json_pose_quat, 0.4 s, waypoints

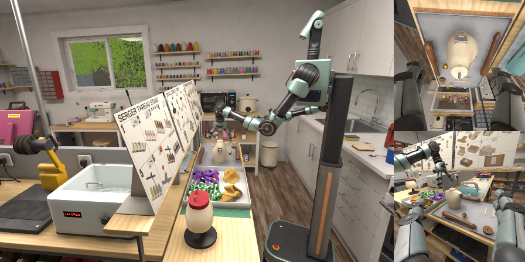R 390 -190 261, 64 77 0, 77 -64 0, 126, tips 0 -75 146, 12 74 147, -12 74 147. L 564 168 205, 12 -30 -95, 93 36 1, 126, tips 0 73 145, 12 -71 147, -12 -72 147. Base. Camera 14 1464 692, 47 -83 -29, -87 -48 -4
{"right": {"position": [0.390, -0.190, 0.261], "rotation": [0.300, -0.640, -0.300, -0.640], "gripper": 0.126, "thumb": [0.000, -0.075, 0.146], "index": [0.012, 0.074, 0.147], "middle": [-0.012, 0.074, 0.147]}, "left": {"position": [0.564, 0.168, 0.205], "rotation": [0.137, 0.558, 0.813, -0.090], "gripper": 0.126, "thumb": [0.000, 0.073, 0.145], "index": [0.012, -0.071, 0.147], "middle": [-0.012, -0.072, 0.147]}, "base": [0.000, 0.000, 0.000]}

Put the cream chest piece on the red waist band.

{"right": {"position": [0.391, -0.190, 0.261]}, "left": {"position": [0.574, 0.165, 0.207], "rotation": [0.144, 0.557, 0.812, -0.096], "index": [0.012, -0.072, 0.147]}}
